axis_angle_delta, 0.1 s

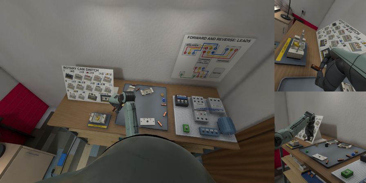R 503 269 52, 1 1 -100, 42 91 1, 0, tips 23 42 129, 25 69 130, 8 54 77, -13 50 70. Base. Camera 103 15 833, 60 13 -79, 21 -98 0

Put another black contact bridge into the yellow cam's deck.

position: -0.7 2.4 0.1; rotation: 0.05 0.02 1.00 9.5; gripper: 0.0; thumb: 0.0 0.2 -0.1; index: 0.1 -0.2 -0.1; middle: 0.0 0.0 0.0; ring: 0.0 0.0 0.0
